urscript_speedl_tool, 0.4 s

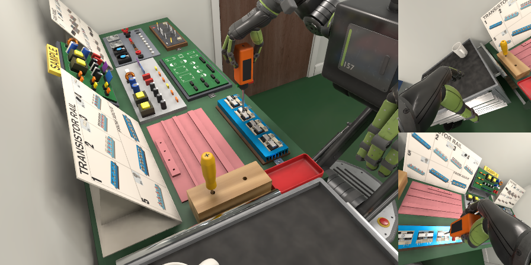R 80 409 713, -2 100 -4, -100 -2 4, 34, tips 1 21 122, 22 66 125, 5 74 126, -12 70 121, -27 67 109. L 245 307 292, 0 100 0, 87 0 49, 96, tips 15 12 123, 21 -106 124, 4 -106 125, -13 -107 122, -28 -104 102. Base. Camera 1431, -7 68 73, 100 10 0

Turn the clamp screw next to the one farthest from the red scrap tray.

speedl(in_tool([-0.002, -0.003, -0.003, 0.01, 0.02, -0.73]), a=5) # right
rq_move(200) # right
set_thumb([0.013, 0.003, -0.002]) # right
set_index([-0.002, -0.005, -0.002]) # right
set_middle([0.001, -0.002, -0.003]) # right
set_ring([0.000, 0.000, 0.000]) # right
set_little([0.000, 0.000, 0.000]) # right
speedl(in_tool([0.002, 0.002, -0.001, 0.00, 0.00, 0.00]), a=5) # left
rq_move(0) # left
set_thumb([0.000, 0.000, 0.000]) # left
set_index([0.000, 0.000, 0.000]) # left
set_middle([0.000, 0.000, 0.000]) # left
set_ring([0.000, 0.000, 0.000]) # left
set_little([0.000, 0.000, 0.000]) # left
set_base([0.000, 0.000, 0.000])
